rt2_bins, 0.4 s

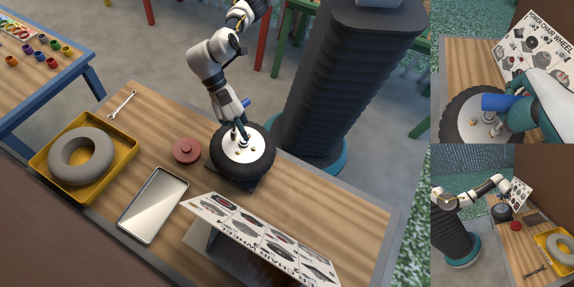R 483 -428 222, -9 31 -94, 89 45 6, 5, tips 19 51 115, 20 37 80, 4 106 126, -9 36 58, -24 37 53. Base. Camera 961 -440 887, -51 -7 -86, -13 99 -1

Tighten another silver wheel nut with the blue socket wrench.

0 127 128 125 129 127 128 255 128 128 128 128 128 128 128 128 128 128 128 128 128 128 128 128 128 128
